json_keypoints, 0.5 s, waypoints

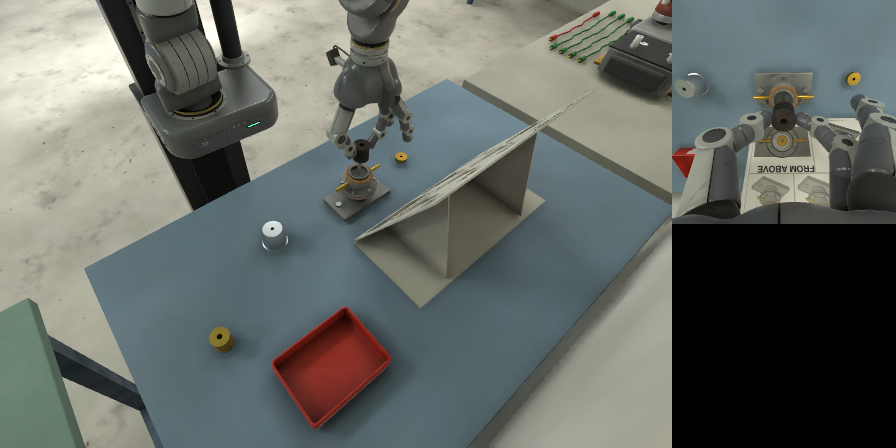R 455 198 160, 0 0 -100, 0 100 0, 29, tips 0 -27 176, 30 95 176, 0 25 178, -30 95 176. Camera 878 -164 631, -49 35 -80, 57 82 1
{"arm": {"points": [455.1, 197.8, 280.2, 455.4, 173.4, 160.2, 455.4, 222.2, 160.2], "thumb": [0.0, -27.4, 175.6], "index": [30.3, 95.1, 175.8], "middle": [0.0, 24.6, 177.8], "ring": [-30.3, 94.8, 176.5]}}

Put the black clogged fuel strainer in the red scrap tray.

{"arm": {"points": [454.9, 197.6, 293.0, 454.8, 180.7, 173.0, 454.8, 214.5, 173.0], "thumb": [0.0, -19.9, 173.5], "index": [30.3, 94.8, 175.9], "middle": [0.0, 12.8, 173.8], "ring": [-30.3, 94.3, 176.6]}}
